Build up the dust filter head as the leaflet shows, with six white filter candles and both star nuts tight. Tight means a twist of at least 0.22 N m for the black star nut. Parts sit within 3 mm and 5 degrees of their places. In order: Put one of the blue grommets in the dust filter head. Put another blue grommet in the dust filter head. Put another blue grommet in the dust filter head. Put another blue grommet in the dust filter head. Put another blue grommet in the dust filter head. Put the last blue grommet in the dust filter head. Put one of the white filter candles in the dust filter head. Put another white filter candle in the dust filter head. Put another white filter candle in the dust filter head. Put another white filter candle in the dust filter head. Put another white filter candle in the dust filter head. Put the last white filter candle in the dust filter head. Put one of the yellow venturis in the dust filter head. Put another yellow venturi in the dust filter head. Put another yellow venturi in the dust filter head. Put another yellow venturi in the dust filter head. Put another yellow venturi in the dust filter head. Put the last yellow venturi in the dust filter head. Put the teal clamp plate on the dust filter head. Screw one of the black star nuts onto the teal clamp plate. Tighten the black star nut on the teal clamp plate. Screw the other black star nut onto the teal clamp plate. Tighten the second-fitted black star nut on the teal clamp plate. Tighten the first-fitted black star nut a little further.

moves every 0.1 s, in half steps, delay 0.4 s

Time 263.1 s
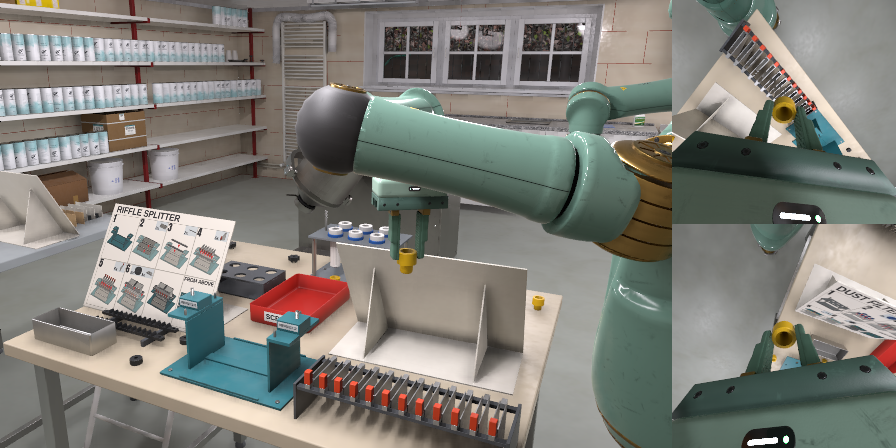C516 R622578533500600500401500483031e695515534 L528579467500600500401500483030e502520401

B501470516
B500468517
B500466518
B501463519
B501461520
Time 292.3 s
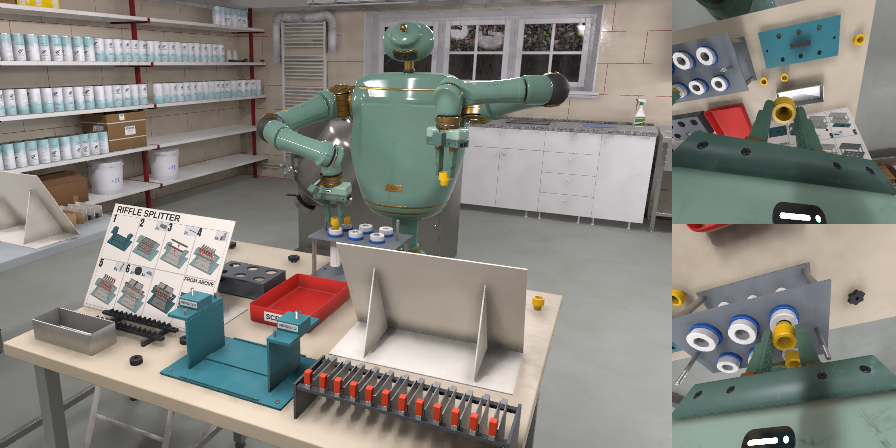C516 R499624678509598518410500544030e446556720 L575579639500600500566500425030e646520650

R502508501
R502508501
R499506502
R499506502
R499508502
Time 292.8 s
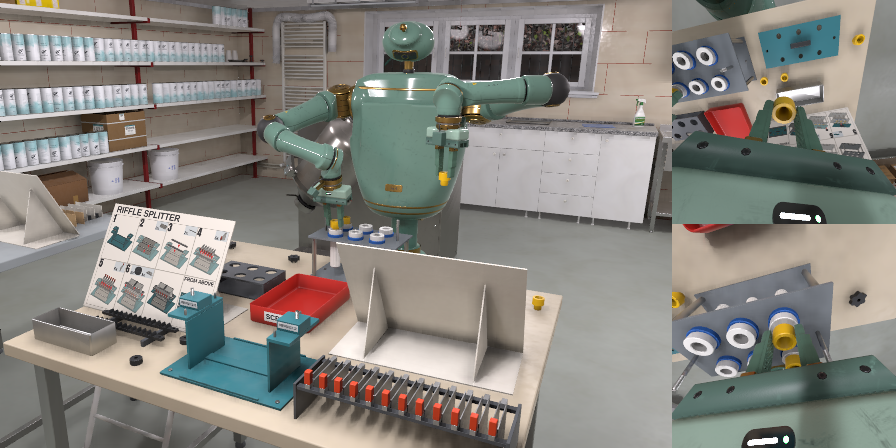C516 R499626678509598518410500544030e446557720 L575579639500600500566500425030e646520650

hold
R500500500
hold
hold
hold
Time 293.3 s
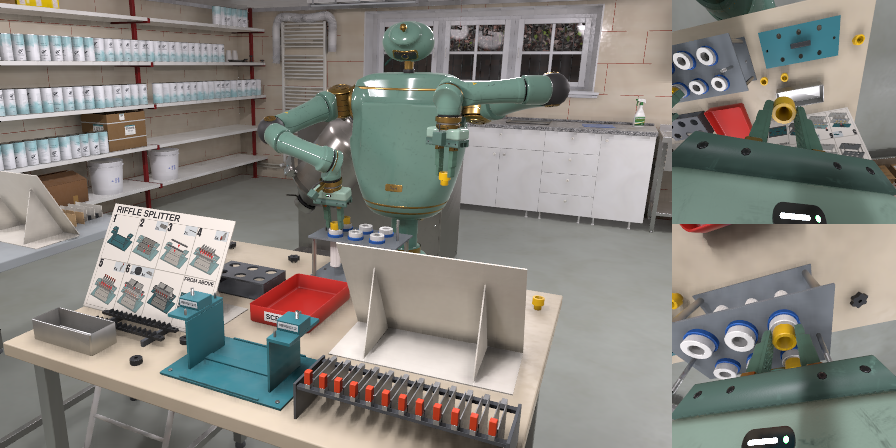C516 R499627678509598518410500544030e447558720 L575579639500600500566500425030e646520650

hold
hold
R500500503500500500516
hold
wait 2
R500488500
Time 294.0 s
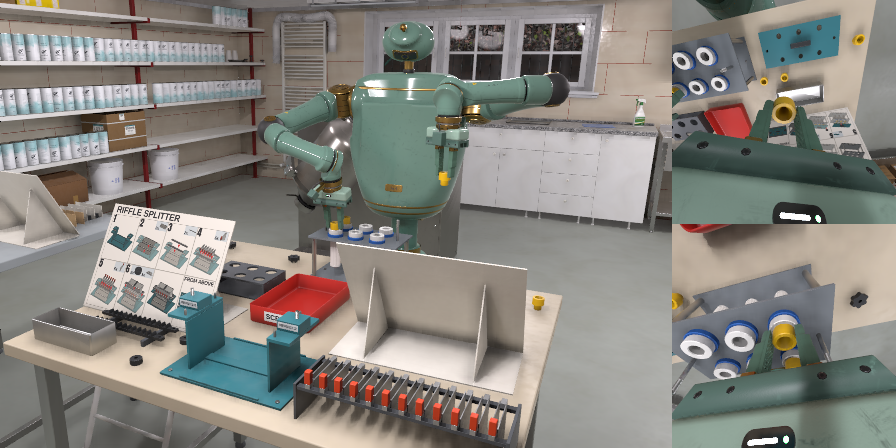C516 R499627678509598518410500544030e447558720 L575579639500600500566500425030e646520650

R500474500
R500458500
R499446502
R484438513
R467438527
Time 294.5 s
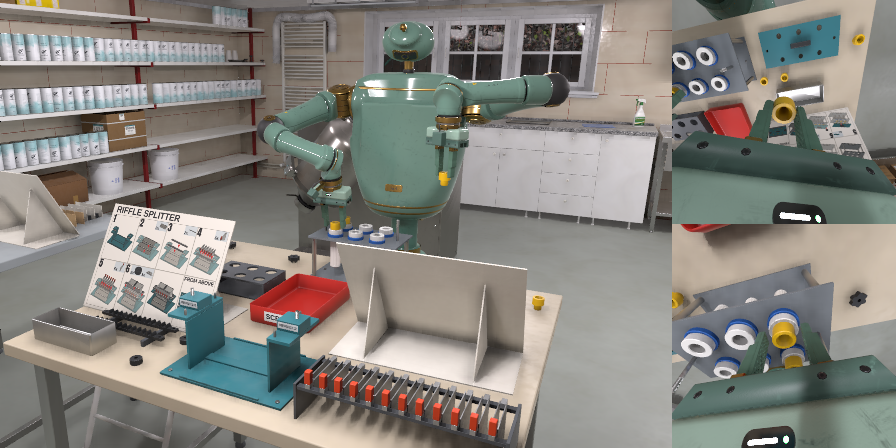C516 R499627678509598518410500544046e446557720 L575579639500600500566500425030e646520650

R447462542499496502500
R433486553497490500500
R429498555497488500500
R430502556497488500510
R430502556496488502500
